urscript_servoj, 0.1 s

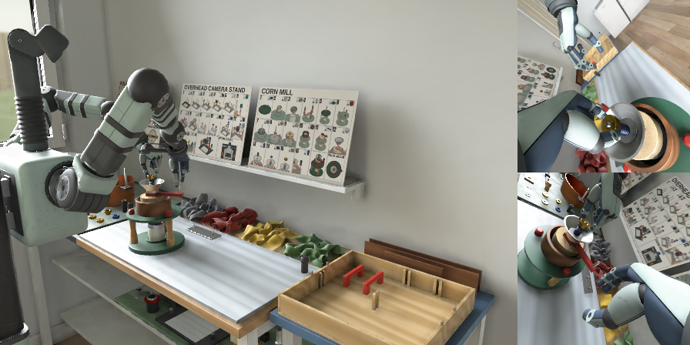R joints 161 31 34 127 22 -13 -38, 432 -98 283, 0 0 -100, 74 67 0, 39, tips 13 13 105, 20 65 106, 5 65 105, -8 34 55. L joints 139 39 53 113 30 -28 -74, 448 78 268, 0 0 -100, -29 96 0, 12, tips 14 -23 104, 12 -56 105, 5 -38 53, -8 -36 46. Torso joints 785. Base. Camera -375 -1211 657, 70 66 -25, 68 -73 -1
servoj([2.8069, 0.5434, 0.5983, 2.2125, 0.3755, -0.2315, -0.6624]) # right
rq_move(130) # right
set_thumb([0.013, 0.013, 0.105]) # right
set_index([0.020, 0.065, 0.106]) # right
set_middle([0.005, 0.065, 0.105]) # right
set_ring([-0.008, 0.034, 0.055]) # right
servoj([2.4241, 0.6756, 0.9203, 1.9703, 0.5192, -0.4961, -1.2889]) # left
rq_move(218) # left
set_thumb([0.014, -0.023, 0.104]) # left
set_index([0.012, -0.056, 0.105]) # left
set_middle([0.005, -0.038, 0.053]) # left
set_ring([-0.008, -0.036, 0.046]) # left
set_torso([0.785])
set_base([0.000, 0.000, 0.0000])

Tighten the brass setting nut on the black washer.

rq_move(131) # right
servoj([2.4184, 0.6697, 0.9152, 1.9491, 0.5072, -0.5378, -1.3365]) # left
rq_move(255) # left
set_thumb([0.009, -0.054, 0.090]) # left
set_index([0.019, -0.021, 0.087]) # left
set_ring([-0.008, -0.035, 0.047]) # left
set_base([0.000, 0.000, 0.0001])
